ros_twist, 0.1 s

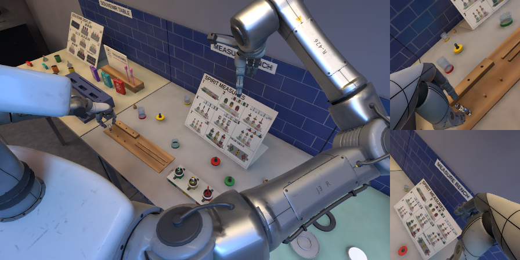R 600 -205 500, 0 0 -100, 100 0 0, 104, tips 9 -10 133, 25 112 135, 7 113 135, -11 113 131. L 633 429 64, -1 0 -100, -87 50 1, 14, tips 15 -29 135, 17 -72 136, 7 -47 80, -11 -44 71. Base. Camera -2 -281 892, 65 24 -72, 36 -93 1

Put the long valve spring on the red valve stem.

right_twist: {linear: {x: 0.000, y: 0.000, z: 0.000}, angular: {x: 0.00, y: 0.00, z: 0.00}}
right_gripper: {position: 0.104}
right_thumb: {thumb_x: 0.000, thumb_y: 0.000, thumb_z: 0.000}
right_index: {index_x: 0.000, index_y: 0.000, index_z: 0.000}
right_middle: {middle_x: 0.000, middle_y: 0.000, middle_z: 0.000}
right_ring: {ring_x: 0.000, ring_y: 0.000, ring_z: 0.000}
left_twist: {linear: {x: -0.002, y: -0.003, z: -0.069}, angular: {x: 0.00, y: 0.00, z: 0.00}}
left_gripper: {position: 0.015}
left_thumb: {thumb_x: 0.000, thumb_y: 0.000, thumb_z: 0.000}
left_index: {index_x: 0.000, index_y: 0.000, index_z: 0.000}
left_middle: {middle_x: 0.000, middle_y: 0.000, middle_z: 0.000}
left_ring: {ring_x: 0.000, ring_y: 0.000, ring_z: 0.000}
cmd_vel: {linear: {x: 0.000, y: 0.000}, angular: {z: 0.00}}
